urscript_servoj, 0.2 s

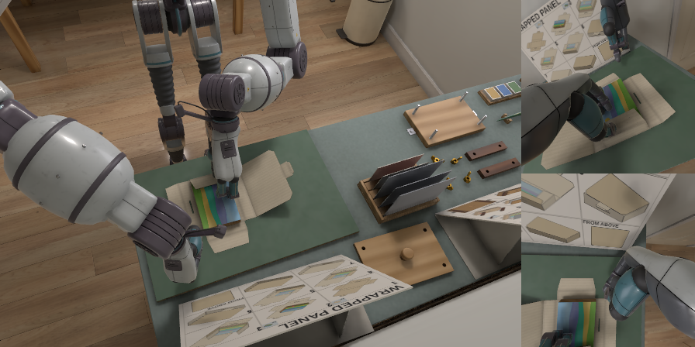R joints 106 33 -115 80 101 -65 72, 717 -118 78, -58 34 -74, 67 -33 -67, 0, tips 30 55 100, 26 60 154, 8 55 93. L joints 32 13 -38 120 2 -98 46, 559 -22 56, -8 -9 -99, -100 -5 8, 30, tips 21 -33 153, 30 -84 154, 6 -83 154. Torso joints 525. Base. Camera 1029 -133 940, -46 22 -86, 30 95 8
servoj([1.8521, 0.5681, -2.0114, 1.3996, 1.7593, -1.1273, 1.2563]) # right
rq_move(255) # right
set_thumb([0.030, 0.055, 0.100]) # right
set_index([0.026, 0.060, 0.154]) # right
set_middle([0.008, 0.055, 0.093]) # right
servoj([0.5603, 0.2234, -0.6633, 2.0951, 0.0263, -1.7071, 0.7953]) # left
rq_move(190) # left
set_thumb([0.021, -0.033, 0.153]) # left
set_index([0.030, -0.084, 0.154]) # left
set_middle([0.006, -0.083, 0.154]) # left
set_torso([0.525])
set_base([0.000, 0.000, 0.0000])

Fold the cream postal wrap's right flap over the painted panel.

servoj([1.8288, 0.4692, -1.9845, 1.2812, 1.7782, -1.1730, 0.9634]) # right
set_thumb([0.030, 0.055, 0.099]) # right
set_index([0.026, 0.059, 0.153]) # right
servoj([0.5530, 0.2245, -0.6549, 2.0798, 0.0448, -1.6831, 0.7939]) # left
rq_move(166) # left
set_thumb([0.021, -0.032, 0.153]) # left
set_middle([0.006, -0.104, 0.160]) # left
set_torso([0.523])
set_base([0.000, 0.000, 0.0002])
